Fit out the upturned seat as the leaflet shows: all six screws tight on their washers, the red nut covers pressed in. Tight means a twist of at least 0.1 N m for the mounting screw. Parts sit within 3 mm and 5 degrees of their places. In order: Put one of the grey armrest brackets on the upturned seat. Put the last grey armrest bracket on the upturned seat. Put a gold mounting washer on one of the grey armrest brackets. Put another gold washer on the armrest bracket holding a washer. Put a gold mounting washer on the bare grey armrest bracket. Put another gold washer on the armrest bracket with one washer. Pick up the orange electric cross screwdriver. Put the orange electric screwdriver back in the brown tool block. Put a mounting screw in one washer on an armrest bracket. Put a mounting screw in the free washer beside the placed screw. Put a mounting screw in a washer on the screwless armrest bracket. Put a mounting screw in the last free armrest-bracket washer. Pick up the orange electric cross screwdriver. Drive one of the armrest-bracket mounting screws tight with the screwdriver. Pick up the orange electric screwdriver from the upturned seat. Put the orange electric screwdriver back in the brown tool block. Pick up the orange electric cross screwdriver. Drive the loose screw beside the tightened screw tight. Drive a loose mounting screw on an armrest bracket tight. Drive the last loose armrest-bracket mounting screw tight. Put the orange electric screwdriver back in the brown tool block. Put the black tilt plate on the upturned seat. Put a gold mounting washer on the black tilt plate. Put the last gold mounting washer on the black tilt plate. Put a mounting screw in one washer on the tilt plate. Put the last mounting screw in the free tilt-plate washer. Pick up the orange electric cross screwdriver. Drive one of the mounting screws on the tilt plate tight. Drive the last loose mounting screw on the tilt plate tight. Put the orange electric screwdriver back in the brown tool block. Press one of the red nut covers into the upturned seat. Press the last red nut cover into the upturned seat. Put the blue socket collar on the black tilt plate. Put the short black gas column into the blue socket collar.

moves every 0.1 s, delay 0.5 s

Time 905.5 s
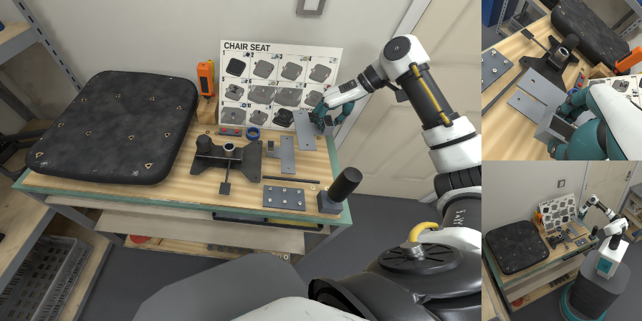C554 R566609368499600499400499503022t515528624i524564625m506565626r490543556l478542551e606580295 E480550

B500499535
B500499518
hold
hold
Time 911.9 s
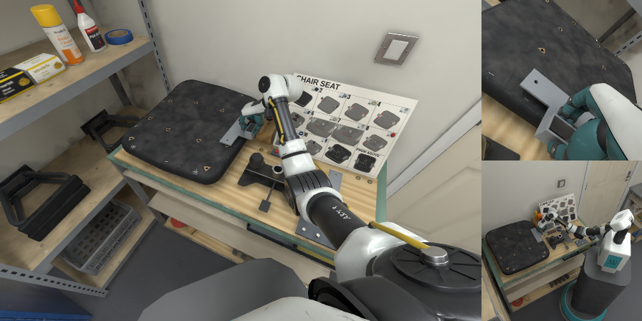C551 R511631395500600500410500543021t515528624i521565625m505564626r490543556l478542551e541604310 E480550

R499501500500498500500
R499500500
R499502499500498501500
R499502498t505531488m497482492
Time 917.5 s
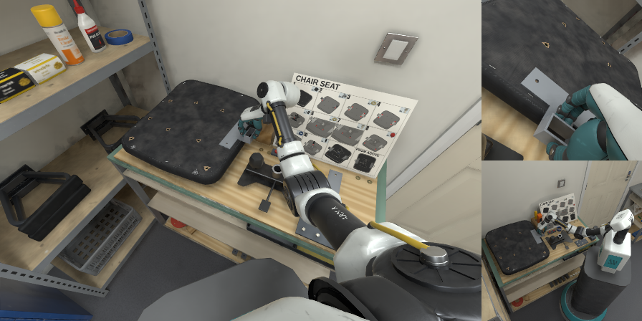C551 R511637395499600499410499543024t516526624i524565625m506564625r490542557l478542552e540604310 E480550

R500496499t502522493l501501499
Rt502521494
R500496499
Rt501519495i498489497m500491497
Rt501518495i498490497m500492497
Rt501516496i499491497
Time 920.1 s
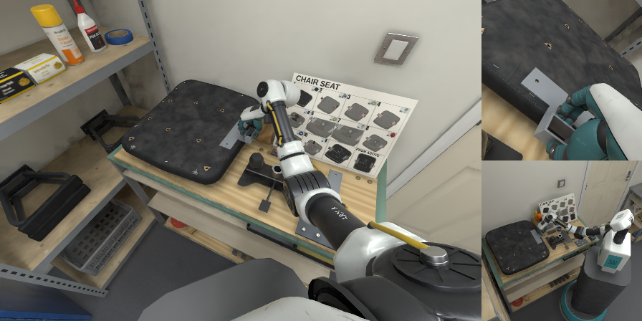C551 R511637395500600500408500539023t516527624i524565625m506564625r490543556l478542551e540604310 E480550

hold
R499498499500499500500t501515496m499493497
hold
R499498499500499500500
R500498499500499500500
R500498499501498500500
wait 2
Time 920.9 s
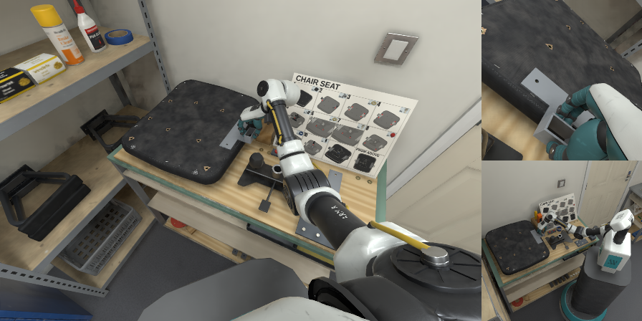C551 R511636395500600500408500538023t516527624i524565625m506564625r490543556l478542551e540604310 E480550

hold
hold
R499498499
R499498499500499500500
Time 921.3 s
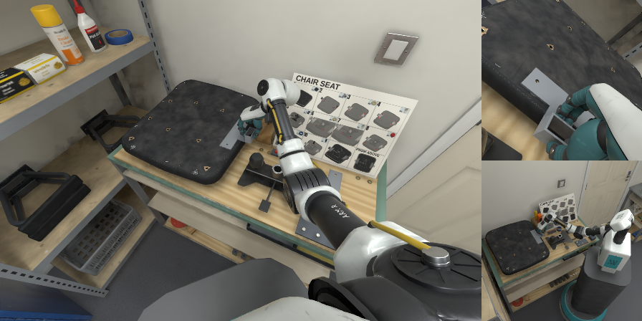C551 R511636395500600500407500536023t516527624i524565625m506564625r490543556l478542551e540603311 E480550

R499498499
hold
R500499498
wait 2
R499498499500499500500
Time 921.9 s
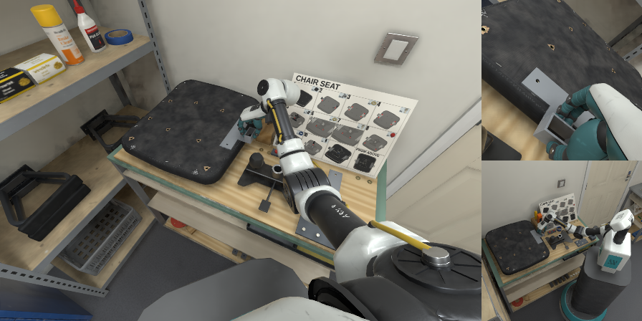C551 R511637395500600500406500535023t516527624i524565625m506564625r490543556l478542551e540603311 E480550

hold
hold
Rt500516496i499491497
Rt500508498i499495499m500496499
Rt501500500i500500501m500499500
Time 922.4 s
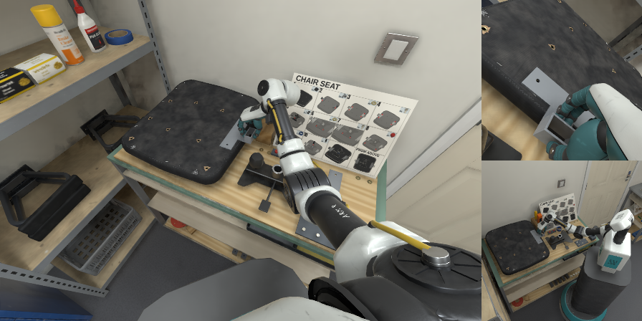C551 R511637395500600500406500535023t516527624i524565625m506564625r490543556l478542551e540603311 E480550

Rt500498500i500502500m500502500
Rt500496500i500504500m500504500
R500498498t500490500i500511499m500512500r500499502l500499501
Rt499490500i500511500m500512500r500498506l501497503
Rt499494500r500499504l500499504
Rr501497504l500499503
Rr501498504l500499505
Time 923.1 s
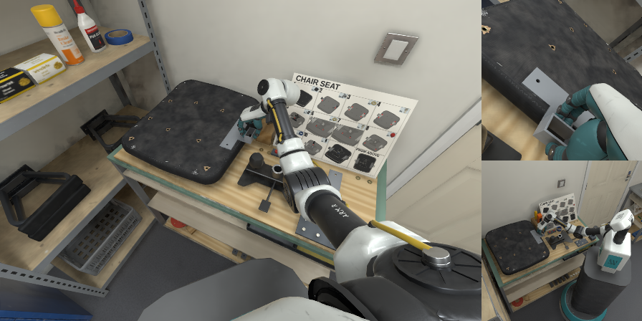C551 R511637395500600500406500534027t516524625i524567626m506565625r490543556l478542551e540603311 E480550

hold
Rr500500502l501499504
Rt500501500r499500502
hold
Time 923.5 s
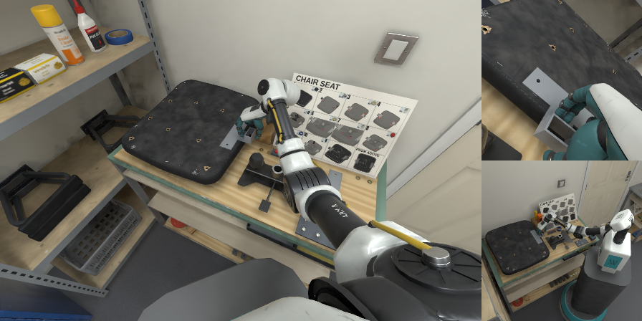C551 R511637395500600500406500534047t516515625i524578625m506577625r490542561l478540554e540603311 E480550

Rr500501501
Rr500501501
R499497499
R499492499
R499486498
R501477497500501500500
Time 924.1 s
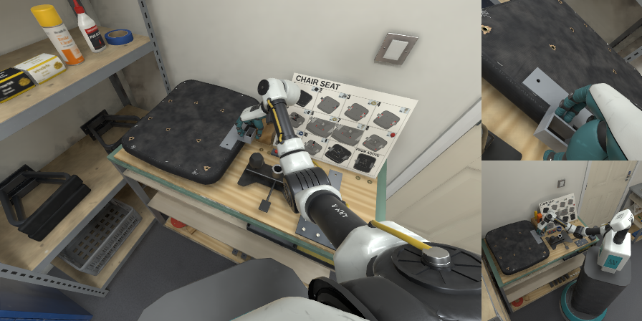C551 R511637395500600500406500534047t515516625i524578626m506578625r490540565l479539559e540603311 E480550

R502471496
R506468493500502500500
R509469490500502500500
R511473489500503500500
R509478490
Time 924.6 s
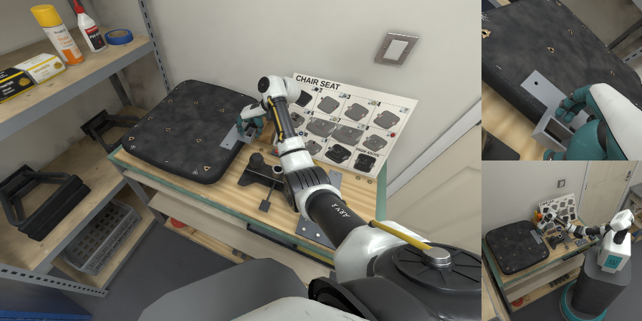C551 R511634395500600500406500535047t515516625i524578626m506578625r490540566l479539560e540602311 E480550

R507483492499502500500
R504487494
R501492496
hold
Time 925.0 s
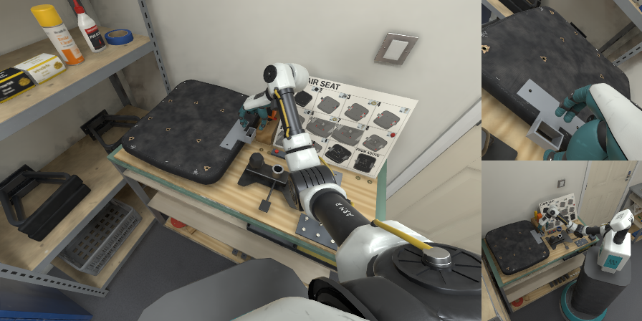C551 R514621392500600500407500537047t515516625i524578626m506578625r490540566l479539560e543602312 E480550

hold
hold
B502503497
B507511488
